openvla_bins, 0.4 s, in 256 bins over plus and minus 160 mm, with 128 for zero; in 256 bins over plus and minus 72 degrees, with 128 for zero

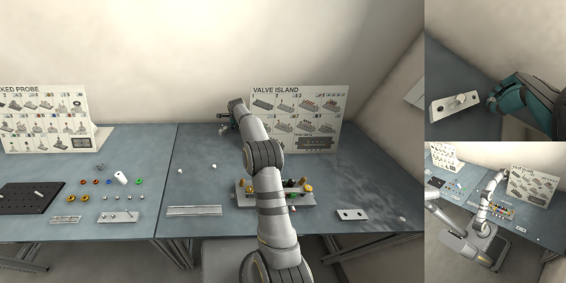R 114 -84 854, 0 72 70, 24 -67 70, 8, tips 13 29 104, 18 48 105, 3 51 105. Base. Camera 550, 0 -72 -70

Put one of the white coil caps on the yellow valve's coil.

111 121 87 128 125 125 0 128 128 128 128 128 128 128 128 128 128 128 128
